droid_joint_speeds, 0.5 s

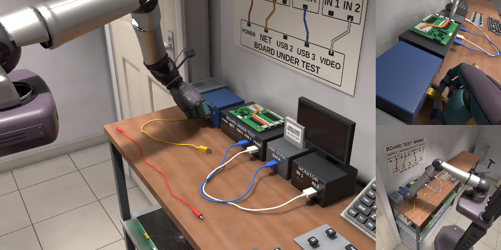R joints -11 82 35 70 88 -74 -5, 619 177 24, 38 2 -93, 7 -100 1, 4, tips 16 33 107, 18 59 107, 7 46 63, -10 43 55, -22 42 51. Torso joints 852. Base. Camera 45 -872 637, 39 79 -47, 88 -47 -5

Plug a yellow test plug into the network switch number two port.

[0.00, -0.01, 0.00, 0.02, 0.00, 0.00, 0.01, 1.00, -0.002, -0.016, 0.012, -0.003, 0.015, 0.013, 0.000, 0.000, -0.002, 0.000, 0.002, -0.002, -0.001, 0.002, -0.002, 0.000, 0.001, 0.000, 0.000]
